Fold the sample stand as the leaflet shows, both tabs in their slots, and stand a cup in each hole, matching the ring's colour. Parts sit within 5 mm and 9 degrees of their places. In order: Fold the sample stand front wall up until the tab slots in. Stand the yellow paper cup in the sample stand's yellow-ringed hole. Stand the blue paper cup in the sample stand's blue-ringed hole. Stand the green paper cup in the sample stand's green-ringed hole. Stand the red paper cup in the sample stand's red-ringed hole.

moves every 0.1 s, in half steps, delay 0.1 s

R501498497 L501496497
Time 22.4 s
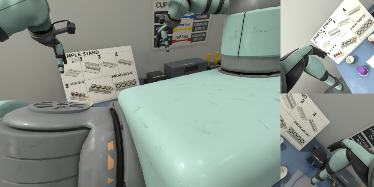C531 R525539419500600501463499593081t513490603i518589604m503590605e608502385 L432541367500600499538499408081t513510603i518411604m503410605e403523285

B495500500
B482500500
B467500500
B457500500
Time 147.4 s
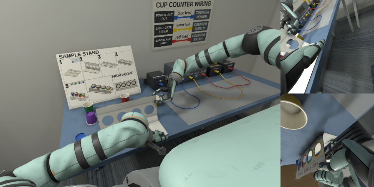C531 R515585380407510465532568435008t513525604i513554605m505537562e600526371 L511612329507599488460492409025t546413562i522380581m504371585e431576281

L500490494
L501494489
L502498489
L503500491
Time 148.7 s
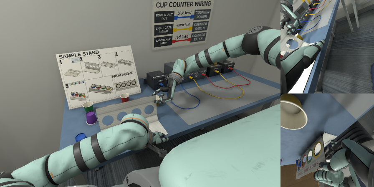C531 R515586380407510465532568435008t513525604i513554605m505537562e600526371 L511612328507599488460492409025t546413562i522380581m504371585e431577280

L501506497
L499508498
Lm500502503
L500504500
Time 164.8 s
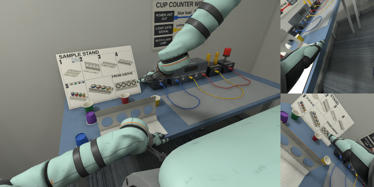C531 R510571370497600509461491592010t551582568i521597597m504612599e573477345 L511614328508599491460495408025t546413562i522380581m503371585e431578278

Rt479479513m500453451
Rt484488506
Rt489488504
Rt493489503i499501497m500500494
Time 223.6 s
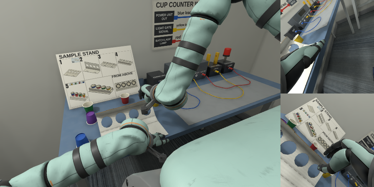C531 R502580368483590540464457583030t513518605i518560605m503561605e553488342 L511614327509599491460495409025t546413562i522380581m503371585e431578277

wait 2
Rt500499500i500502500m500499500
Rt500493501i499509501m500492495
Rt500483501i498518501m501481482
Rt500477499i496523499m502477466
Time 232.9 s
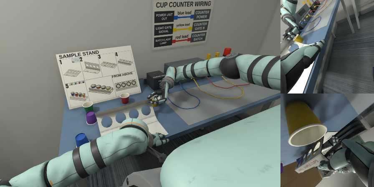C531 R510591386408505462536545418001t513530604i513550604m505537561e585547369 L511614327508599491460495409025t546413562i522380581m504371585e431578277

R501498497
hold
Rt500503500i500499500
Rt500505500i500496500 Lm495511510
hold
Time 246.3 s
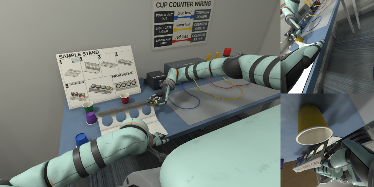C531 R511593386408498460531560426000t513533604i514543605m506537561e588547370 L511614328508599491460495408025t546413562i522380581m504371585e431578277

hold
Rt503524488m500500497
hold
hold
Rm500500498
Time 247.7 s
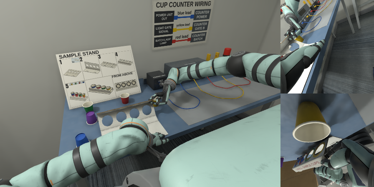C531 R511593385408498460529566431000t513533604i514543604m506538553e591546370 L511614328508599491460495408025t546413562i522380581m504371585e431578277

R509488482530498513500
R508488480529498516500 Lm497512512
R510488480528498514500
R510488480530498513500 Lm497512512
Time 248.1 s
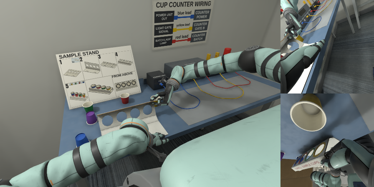C531 R513591381409497458521582448000t513533604i514543604m506538553e601542371 L511614328508599491460495408025t546413562i522380581m504371585e431578277

R510490480530498513500e533480497 Lm497511511
R508490480530496513500 Lm497512511
R508492478530496513500
R509494478530498513500
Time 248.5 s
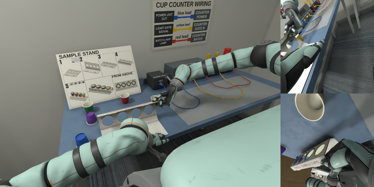C531 R515589376410498456514594469000t513533604i514543604m506538553e610538370 L511614328508599491460495408025t546413562i522380581m503371585e431578277

R509496478530498513500
R508498478529496511500
R508498478529496511500
R509498478529496511500
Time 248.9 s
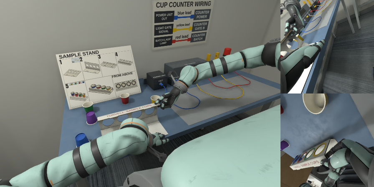C531 R516589372411500454505600491000t513533604i514543604m506538553e617536368 L511614328508599491460495408025t546413562i522380581m503371585e431578277

R510500480530496513500
R510502480530496513500
R510502480529498511500
R508504480531498511500
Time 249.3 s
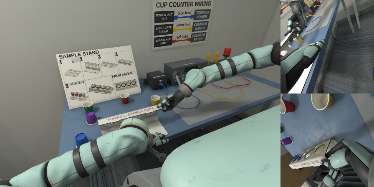C531 R518589367413503452495599515000t513533604i514543604m506538553e622535367 L511614328508599491460495408025t546413562i522380581m503371585e431578277

R507506483531496511500
R507506483531496511500 Lm498512512
R507506483531496511500
R507506483529496511500
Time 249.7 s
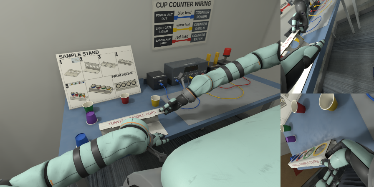C531 R520591364413507451488593535000t513533604i514543604m506538553e625533366 L511614328508599491460495408025t546413562i522380581m503371585e431578277

R506506481529496511500
R506508479531496511500e449438513 Lm498513512
R506508481530498509500e439438512
R506508485530498509500e450462508 Lm498513511
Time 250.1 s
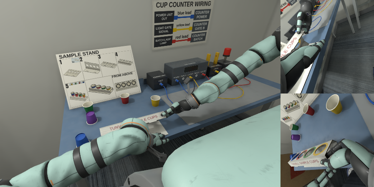C531 R521593359414512451478579557000t513533604i514543604m506538553e619524367 L511614328508599491460495408025t546413562i522380581m503371585e431578277

R504508488532498508500e462486506 Lm498512510
R504510488532498508500e477506506 Lm498512511
R504510488530498509500e493522504 Lm497513512
R504510488530498509500e503532503
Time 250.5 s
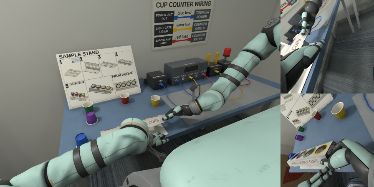C531 R522596357414517453474564572000t514533604i514543604m506538553e611519369 L511614328508599491460495408025t546413562i522380581m504371585e431578277

R504510488533498510500e509538503
R503510491531498511500e511540502 Lm498514512
R503508495530498509500e513538500 Lm498514513
R501506497532498508500e506532500
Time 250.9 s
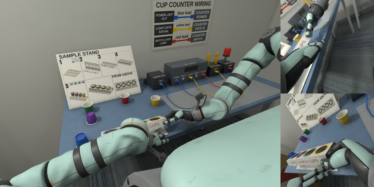C531 R523599355413522456469543585000t514533604i514543604m506538553e613527369 L511614328508599491460495408025t546413562i522380581m504371585e431578277

R501506497532498508500 Lm498514513
R501504497532498508500t500525488i505478488
R500504500532498506500 Lm497514513
R500506500532500506500 Lm497513513
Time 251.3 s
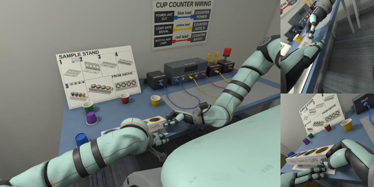C531 R523601355412528462465516592000t515534604i514543605m506538553e613533369 L511614328508599491460495408024t546413562i522380581m504371585e431578277

R500506500532500508500
R498506501532500506500
R498506501527500506500t499523488i505476487 Lm498512512
R498502501518500504500
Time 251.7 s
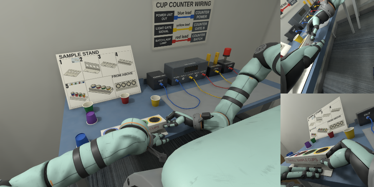C531 R523603356410531469465493593000t515534604i514544605m506538553e612539369 L511614328508599491460495408025t546413562i522380581m503371586e431578277

R500500500509500501500 Lm498513512
hold
hold
Rt498523488 Lm498512511
Lm498513511
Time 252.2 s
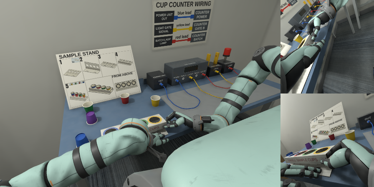C531 R523603356410531471465487593000t515534604i514543605m506538553e612541369 L511614328508599492460496408025t546413562i522380581m504371585e431578277

hold
Lm498514512
hold
R498498501t497523488 Lm497515513
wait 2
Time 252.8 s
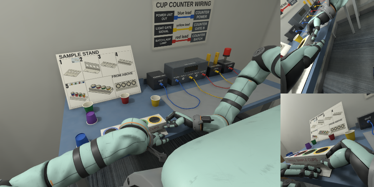C531 R523603356410531471465487593000t515534604i514543605m506538553e612541369 L511614328508599491460496408024t546413562i522380581m504371585e431578277

hold
R498498501 Lm498515513
R498500501
R500502500
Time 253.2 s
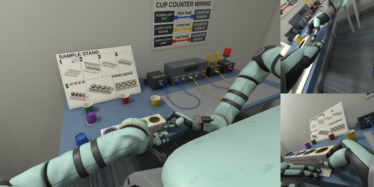C531 R523603356410531471465487593000t515534604i514543605m506538553e612541369 L511614328508599492460496408024t546413562i522380581m504372586e431578277

R499504498t496523488i505476486 Lm498515514
R497504499501502497500
R498504501
R500504500 Lm498514513
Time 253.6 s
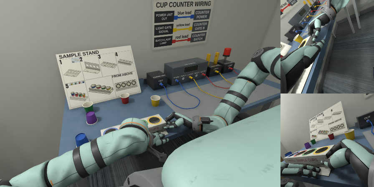C531 R522605356409532472466487593000t514534604i514543605m506538553e612542369 L511614328508599492460496408024t546413562i522380581m504371586e431578277

R500504500501500497500
R498504501
hold
hold
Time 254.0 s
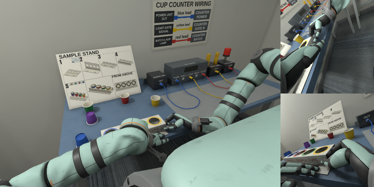C531 R522606356410532472466487593000t514534604i514543605m506538553e611543369 L511614328508599491460495408025t546413562i522380581m504371586e431578277

hold
hold
hold
Lm498514512
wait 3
R499500498
hold
R499500498t496523488
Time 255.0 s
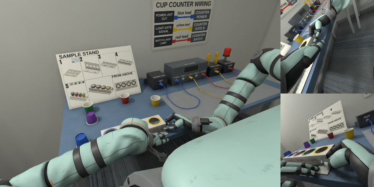C531 R522606356410532472466487593000t514534604i514543605m506538553e611543369 L511614328508599491460495408024t546413562i522380581m504371586e431578277

R499502498 Lm498514513
R499502498
R499502498
Lm498514513
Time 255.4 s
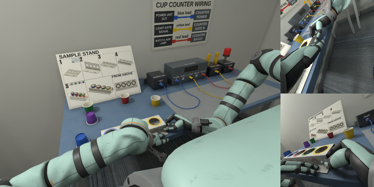C531 R522607356410532472466487593000t513534604i514543605m506538553e611544369 L511614328508599491460495408024t546413562i522380581m504371586e431578277

R501500497
R501502496
hold
R501502497501500497500
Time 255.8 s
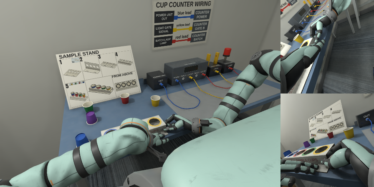C531 R522607356410532472466487593000t513534604i514543605m506538553e611545369 L511614328508599491460495408024t546413562i522380581m504371586e431578277

R501504497
R501506496
hold
R500498500500500500500
R499498498 Lm498514512
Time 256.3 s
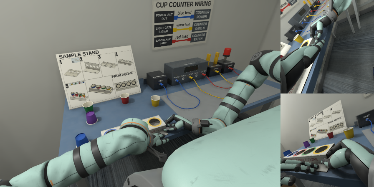C531 R522607356410532472467487593000t513534604i514544605m506538553e611545369 L511614328508599491460495408025t546413562i522380581m503371586e431578277

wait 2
Lm498513512
Lm498514513
R501498497501500497500
Lm498513513
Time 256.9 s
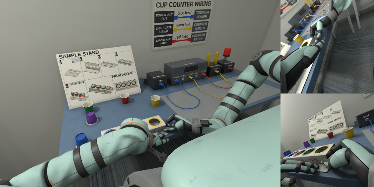C531 R522607356409532472467487593000t513534604i514544605m506538553e611545369 L511614328508599491460495408025t546413562i522380581m504371586e431578277

R501498497499500498500
R501498497497498497500
R501500496497498497500t496522488i505475485 Lm498513512
R501500496497500497500
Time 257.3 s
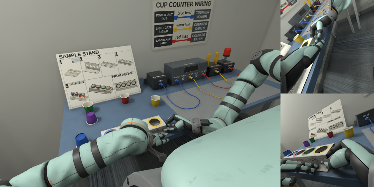C531 R523607356410533471466489594000t513534604i514544605m506538553e611544369 L511614328508599491460495408025t546413562i522380581m504371586e431578277

R503500495497500497500
R501500496497500499500
Lm498512511
hold
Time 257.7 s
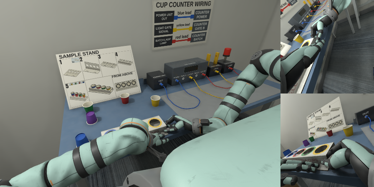C531 R523608355410533471467492594000t512534603i514543605m506538553e611544369 L511614328508599491460495408025t546413562i522380581m504371586e431578277

R501500497 Lm498513511
hold
R501500497
Lm498514512
R501502497
hold
R501504497 Lm498515513
hold
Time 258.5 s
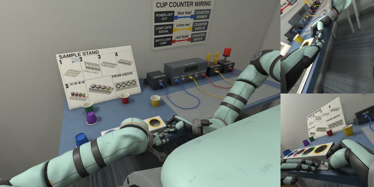C531 R523608355410532471467492594000t512534603i514543605m506538553e611545369 L511614328508599491460495408024t546413562i522380581m504372585e431578277

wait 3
Lm498515514
hold
hold
Lm498514513
hold
R501502497
R501500497
R499498498499498498500
hold
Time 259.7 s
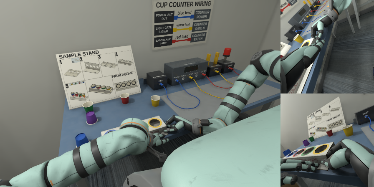C531 R523608355410533471467492594000t512534603i514544605m506538553e611545369 L511614328508599491460495408025t546413562i522380581m504371586e431578277

R500498500
Lm498514512
hold
hold
Lm498513512
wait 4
R501496497
R501494497
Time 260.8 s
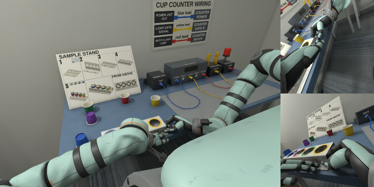C531 R523608355410533470466493594000t512534603i514543605m506538553e611544369 L511614328508599491460495408025t546413562i522380581m504371585e431578277

hold
R500494500
hold
hold
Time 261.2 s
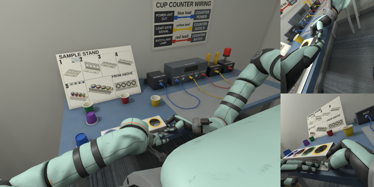C531 R523607355410533470466493594000t512534603i514543605m506538553e612544369 L511614328508599491460495408025t546413562i522380581m504371585e431578277

hold
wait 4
Rt499523489
R502500499
Lm497514513
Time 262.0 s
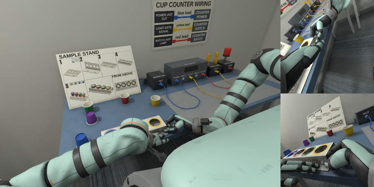C531 R523607355410533470466493594000t512534603i514543605m506538553e612544369 L511614328508599491460495408025t546413562i522380581m504371585e431578277

R499500498
R501502497
R501502497
R501502497
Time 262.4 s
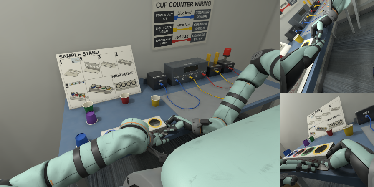C531 R523608355410533470466492594000t512534604i514543605m506538553e611544369 L511614328508599491460495408024t546413562i522380581m503371586e431578277

R502504499
hold
R501504497
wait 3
Lm498514513
hold
hold
R502502499
R502500499t497517492i503481490 Lm498514512
R502500499t499506498i501493498
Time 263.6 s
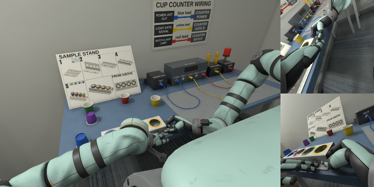C531 R523608355410533470466492594000t513534604i514543605m506538553e611544369 L511614328508599491460495408025t546413562i522380581m504371586e431578277

Rt500499500i500501500
Rt500499500i500501500
R500498500t500498499i500501499
Ri500502500
Rt499496500i499505500m500500501
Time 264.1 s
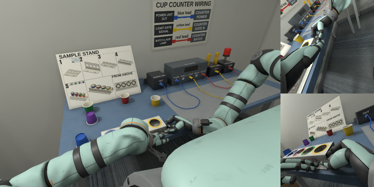C531 R523608355410533470466492594000t514531604i514545605m506538553e612544369 L511614328508599491460495408024t546413562i522380581m504372586e431578277

Rt499495501i498507500m500501503
Rt499496501i498507500m500499505
Rt500498501i499504500m500497505
Ri500501500m499499505
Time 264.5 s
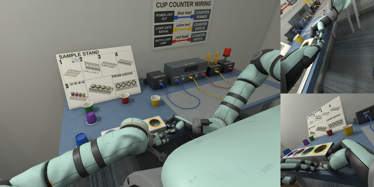C531 R523608355410533470466492594005t513527604i513552605m506538556e612544369 L511614328508599491460495408024t546413562i522380581m504372586e431578277

R504498501i500499500m499500504
R509498501m500500502
R516496503m500500502 Lm498513513
R521494506
